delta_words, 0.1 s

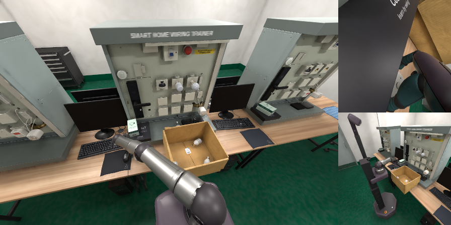R -257 919 450, 6 95 -30, 98 0 19, 85, tips 15 -4 125, 24 95 128, 6 97 125, -10 40 66, -21 39 59. Base. Head -12 43. Camera 949, 0 68 73, 100 0 0

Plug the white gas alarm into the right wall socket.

R down 6 tipaway 0 close 1t500498500i500509498m500488500r500500500l500500499
